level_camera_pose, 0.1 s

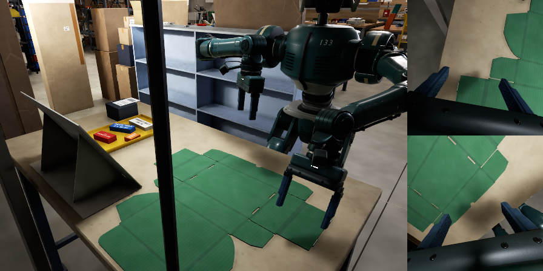R 138 327 862, -6 100 -7, -22 5 97, 96. L 217 427 489, -30 90 -32, -73 0 69, 96. Base. Camera 527, 0 43 90, 100 1 0
R535582466494600493478505597096 L554607372470590468427500569096 B500500500

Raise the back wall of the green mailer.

R523586466491599489515512598092 L554608371470590468427500568092
